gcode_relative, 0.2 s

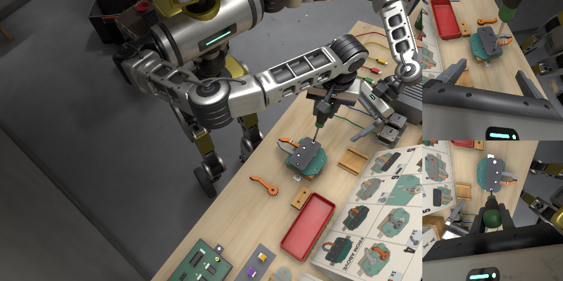R 392 142 228, -3 -1 -100, -75 -66 3, 29. L 410 227 118, -13 -75 -65, -99 17 0, 110. Base. Camera 661 -258 881, -49 14 -86, 50 85 -15

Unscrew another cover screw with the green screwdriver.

T1 G91 G1 X-0.1 Y-0.6 Z0.1 A0.2 B0.2 C25.6 S0.0
